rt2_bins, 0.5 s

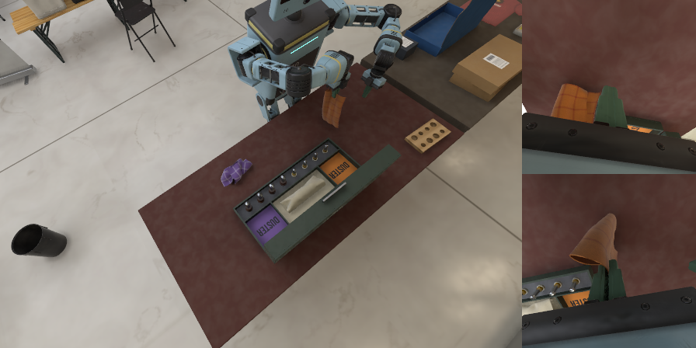R 313 62 1037, 0 0 -100, 0 100 0, 3. L 384 233 972, 0 -26 -97, 100 0 0, 0. Base. Camera 887 -754 2036, -40 21 -89, 60 79 -9

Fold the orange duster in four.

0 127 103 102 153 128 128 255 128 128 128 128 128 128 255 128 128 128
